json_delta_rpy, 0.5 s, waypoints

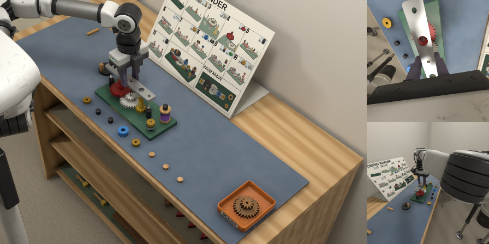R 645 7 113, 0 0 -100, 100 -6 0, 31. Base. Camera -184 -929 1235, 53 45 -72, 69 -72 5

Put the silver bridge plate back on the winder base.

{"arm": {"position": {"x": -0.9, "y": 0.2, "z": -10.3}, "rotation": {"roll": 0.3, "pitch": 0.1, "yaw": 0.3}, "grip": 0.23}, "base": {"forward": -0.6, "left": 0.0, "turn_left": 0.0}}
